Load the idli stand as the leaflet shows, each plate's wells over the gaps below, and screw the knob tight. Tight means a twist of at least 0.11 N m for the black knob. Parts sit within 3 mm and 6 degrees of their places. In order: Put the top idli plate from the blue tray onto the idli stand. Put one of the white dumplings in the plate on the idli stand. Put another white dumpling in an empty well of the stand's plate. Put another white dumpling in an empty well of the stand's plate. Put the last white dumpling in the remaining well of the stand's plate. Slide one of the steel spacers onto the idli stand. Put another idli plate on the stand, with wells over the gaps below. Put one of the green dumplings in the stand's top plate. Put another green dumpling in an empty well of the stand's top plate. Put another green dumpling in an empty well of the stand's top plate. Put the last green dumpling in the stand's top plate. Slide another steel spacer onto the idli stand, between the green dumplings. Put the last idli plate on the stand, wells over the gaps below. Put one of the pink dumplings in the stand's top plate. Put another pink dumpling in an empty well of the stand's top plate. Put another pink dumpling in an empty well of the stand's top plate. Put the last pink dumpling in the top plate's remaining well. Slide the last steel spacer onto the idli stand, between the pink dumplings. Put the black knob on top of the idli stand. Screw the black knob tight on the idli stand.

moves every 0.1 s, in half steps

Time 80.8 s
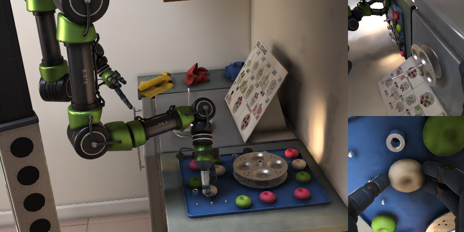C525 R511708560511599499514500599037t500473646i512527647m488527646e430649542 L437682691558535426509587548126t500575645i512426647m488426647e386650639

hold
R499492497500498500500
R498480496500494500500
R496464500499490497500
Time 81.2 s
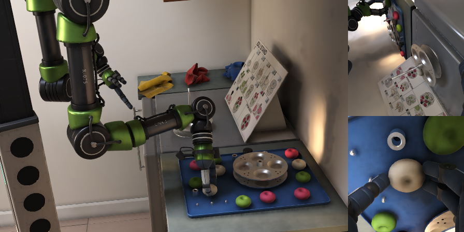C525 R511706560511599499513500599037t500473646i512527647m488527646e429649542 L437682691558535426509587548126t500575645i512426647m488426647e386650639

R494450506499484497500
R493442516499476497500
R490440529501468498500
R485440540500460500500
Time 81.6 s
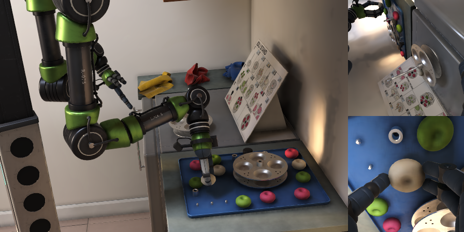C525 R510698563512599500500500600037t500473646i512527647m488527646e428649541 L437682691558535426509587548126t500575645i512426647m488426647e386650639

R479442550500454500500
R475446562500452500500
R470452570500450500500m500497500
R467460583500448500500
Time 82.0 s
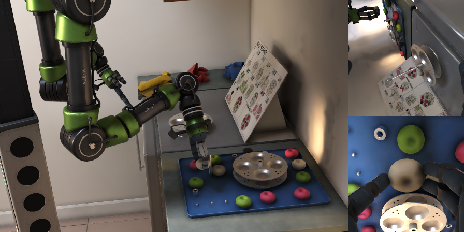C525 R507690573512599503474500597037t500473646i512527647m488527646e427649538 L437682691558535426509587548126t500575645i512426647m488426647e386650639

R464468592499448502500t500505499
R461478605499448502500
R458484614499448502500
R456490621498448503500
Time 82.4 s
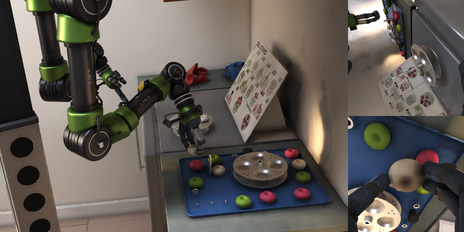C525 R501686589510599504448502585037t500473646i512527647m488527647e430649538 L437682691558535426509587548126t500575645i512426647m488426647e386650639

R453494626498448503500
R456500629498450503500
R456502632499450502500
R458502633499448502500
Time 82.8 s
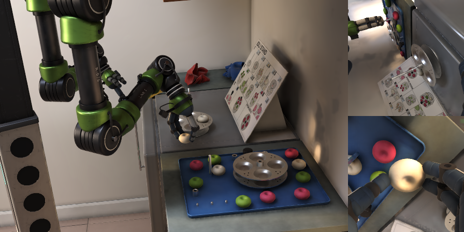C525 R494686609508600505427502568037t500473646i512527647m488527647e436650544 L437682691558535426509587548126t500575645i512426647m488426647e386650639

R459500636499448502500
R458500633498448503500
R456498632498448503500
R456498629498448503500
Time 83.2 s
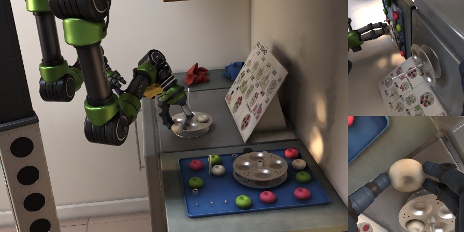C525 R488686631505600505411502545037t500473646i512527647m488527647e440649555 L437682691558535426509587548126t500575645i512426647m488426647e386650639

R454496631501448503500
R454496631501450503500
R454496631499450502500
R458496633499448502500
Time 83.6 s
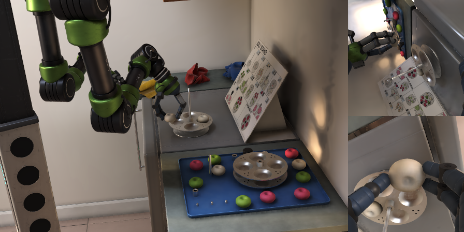C525 R481686652502600504402502519037t500473646i512527647m488527647e442647568 L437682691558535426509587548126t500575645i512426647m488426647e386650639

R463496632499448502500
R474496626499450502500
R487494616499452502500
R503494600501456503500
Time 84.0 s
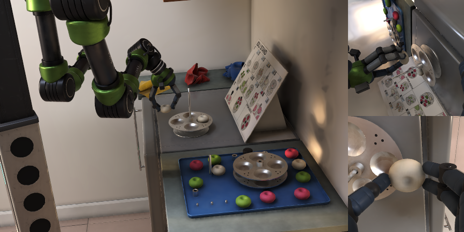C525 R477686672500600503400501492037t500473646i512527647m488527647e444642582 L437682691558535426509587548126t500575645i512426647m488426647e386650639

R522496585501460503500
R545498569502464501500
R564500557502468501500
R582500546503470499500
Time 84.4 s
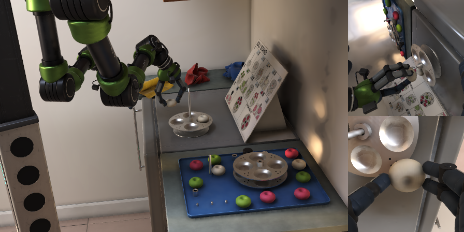C525 R483686683499600502404499472037t500473646i512527647m488527647e447637592 L437682691558535426509587548126t500575645i512426647m488426647e386650639

R590504540503470499500
R587510531503474499500
R574518521503478499500
R554528504501486498500
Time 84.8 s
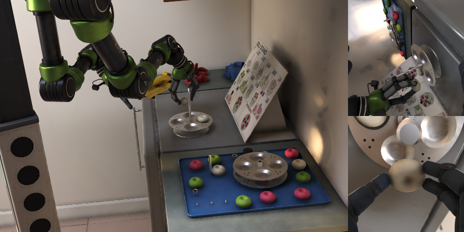C525 R496688688498600503409500459037t500473646i512527647m488527647e453633597 L437682691558535426509587548126t500575645i512426647m488426647e386650639

R534536490501492498500
R516540484
R506544485
R502540489
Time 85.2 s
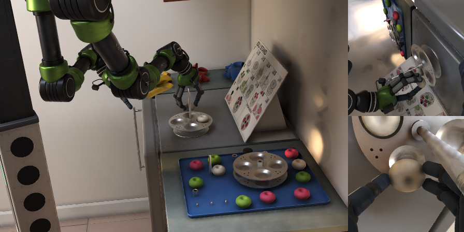C525 R500694687499600503410500457037t500473646i512527647m488527647e455633596 L437682691558535426509587548126t500575645i512426647m488426647e386650639

R500534493
hold
R499510495
hold
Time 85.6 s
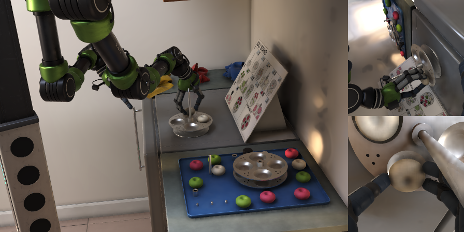C525 R500698686499600503410500457037t500473646i512527647m488527647e455633596 L437682691558535426509587548126t500575645i512426647m488426647e386650639

hold
R499498497
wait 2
R498504499
R498508499
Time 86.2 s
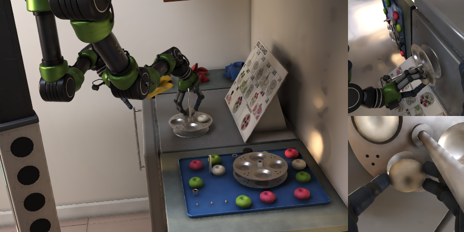C525 R500698686499600503410500457037t500473646i512527647m488527647e455633596 L437682691558535426509587548126t500575645i512426647m488426647e386650639

R497512498
R497512498
R498510499
R498508499
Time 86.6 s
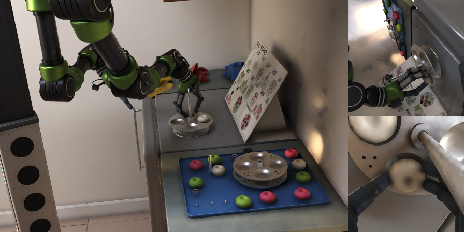C525 R499700686499600503410500457037t500473646i512527647m488527647e455633596 L437682691558535426509587548126t500575645i512426647m488426647e386650639

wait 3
R499498497t500503499
R499496497t500501500i500499500m500499500
Rt500499500i500501500m500501500
Rt500498500i500502500m500502500
Rt500497500i500504500m500504500
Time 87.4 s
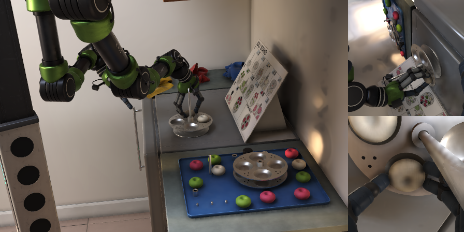C525 R499701687499600503410500457040t500472646i512528647m488528647e455633597 L437682691558535426509587548126t500575645i512426647m488426647e386650639

Rt500496500i500505500m500505500
Rt500494500i500505500m500506500
hold
hold
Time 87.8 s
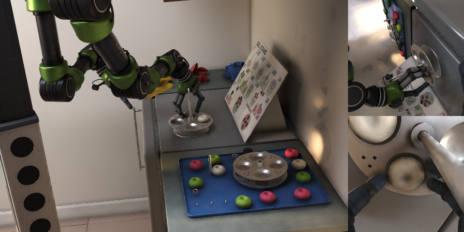C525 R499701687499600503410500457050t500466646i512533647m488533647e455633596 L437682691558535426509587548126t500575645i512426647m488426647e386650639

Rm500501500
R500498496
hold
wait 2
R497490498
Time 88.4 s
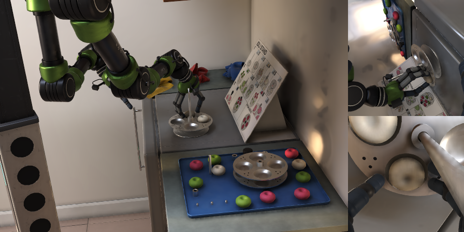C525 R499701686499600503410500457052t500465646i512534647m488534647e455633596 L437682691558535426509587548126t500575645i512426647m488426647e386650639

R497480498
R496462500
R498446503
R503438507500504500500
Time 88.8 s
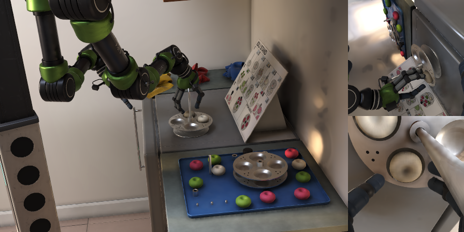C525 R499695687499600503410500457052t500465646i512534647m488534647e455633596 L437682691558535426509587548126t500575645i512426647m488426647e386650639

R511436509499508502500
R528442512499518502500
R543450514500526500500
R559460514500534500500
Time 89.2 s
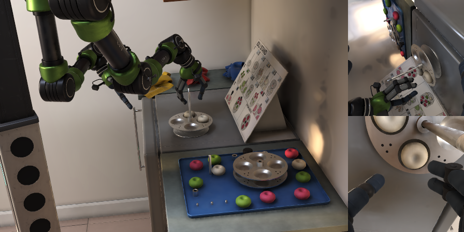C525 R503687689499600503406500466052t500465646i512534647m488534647e457630599 L437682691558535426509587548126t500575645i512426647m488426647e386650639

R567466512500540500500
R569472509500542500500
R566476502501542498500
R562480490503540499500
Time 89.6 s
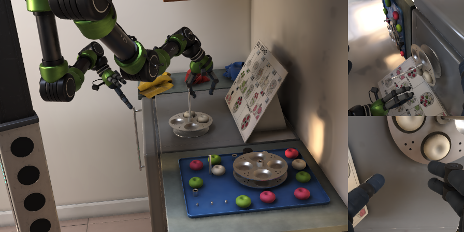C525 R514683691499600503401500487052t500465646i512534647m488534647e462623606 L437682691558535426509587548126t500575645i512426647m488426647e386650639

R560482473503540499500
R558486449503542499500
R557488427504546498500t500499500i500501500m500501500
R556492403505548499500
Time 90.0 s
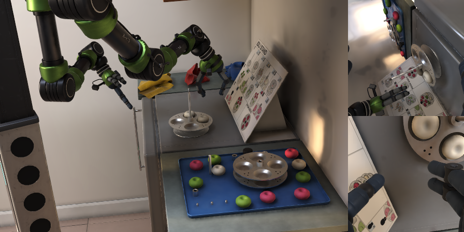C525 R523680684501600505401500511052t500465646i512534647m488534647e466622606 L437682691558535426509587548126t500575645i512426647m488426647e386650639

R553494387507550497500
R554496378507550497500t500499500i500501500
R552496377507550497500m500501500
R551496375505550499500
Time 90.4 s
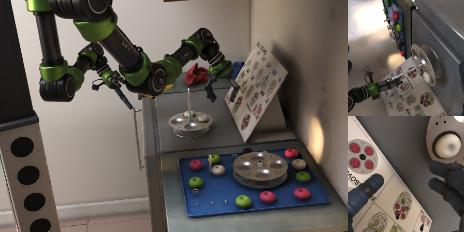C525 R532680665504600509407500537054t500464646i512535647m488535647e467630595 L437682691558535426509587548126t500575645i512426647m488426647e386650639

R551496372504550498500
R552496373504550498500
R557498373504550498500t500499500i500501500m500501500
R562500376504548498500
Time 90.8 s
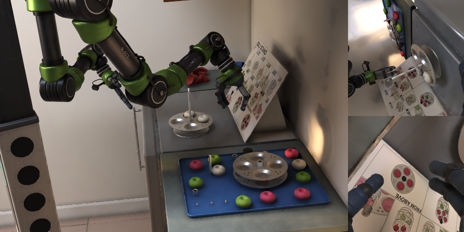C525 R541680646508599510420500560055t500464646i512535647m488535647e468635585 L437682691558535426509587548126t500575645i512426647m488426647e386650639

R568504378504546498500
R575506382502544497500
R581508383502542497500
R586508386502542497500
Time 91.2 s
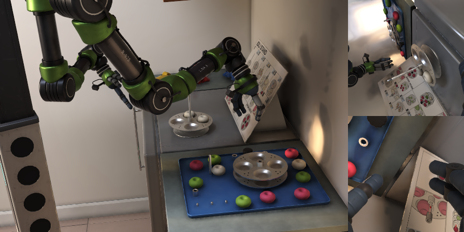C525 R553681628511599510437500577055t500463646i512536647m488536647e471637579 L437682691558535426509587548126t500575645i512426647m488426647e386650639

R587508389501540498500
R588510392501540498500
R587510393499538497500
R590512395499538497500
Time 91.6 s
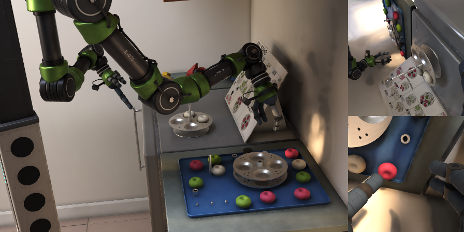C525 R567682611514599508455500589055t500463646i512536647m488536647e479635575 L437682691558535426509587548126t500575645i512426647m488426647e386650639

R591516398499538497500
R585522404502534497500
R577530413502530497500
R560538431501524498500
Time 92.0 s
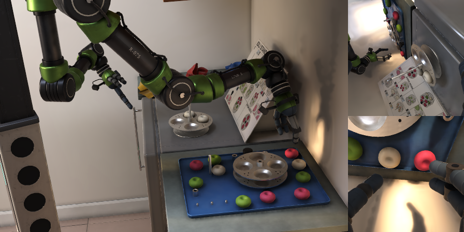C525 R580686597516599506472499596055t500463646i512536647m488536647e488630572 L437682691558535426509587548126t500575645i512426647m488426647e386650639

R546546450499518497500
R528556468
R518562481
R511562490
